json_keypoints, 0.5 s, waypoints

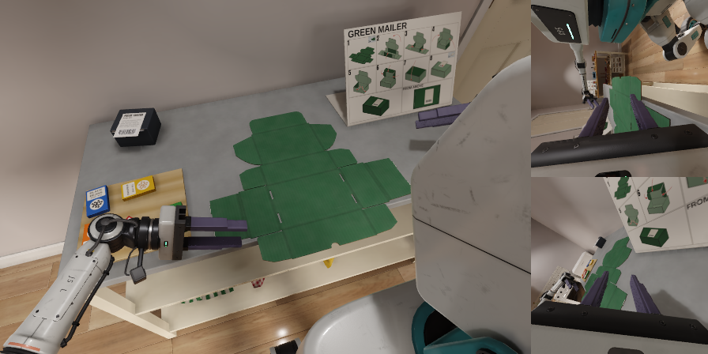R 554 -404 109, 41 85 -33, 30 -47 -83, 50. L 375 191 82, -14 -94 -31, -10 33 -94, 50. Base. Camera 98 195 624, 60 -16 -78, -29 -96 -3
{"right": {"points": [505.6, -505.9, 149.1, 544.0, -387.4, 138.5, 565.0, -420.4, 79.9]}, "left": {"points": [391.3, 304.1, 119.5, 370.9, 202.6, 49.4, 378.2, 179.9, 114.9]}, "base": [0.0, 0.0, 0.000]}

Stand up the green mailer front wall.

{"right": {"points": [502.7, -506.8, 138.2, 549.8, -391.0, 139.2, 564.9, -418.0, 75.8]}, "left": {"points": [358.6, 302.0, 94.6, 340.5, 195.3, 32.1, 353.7, 177.2, 98.2]}, "base": [0.1, -0.1, 0.000]}
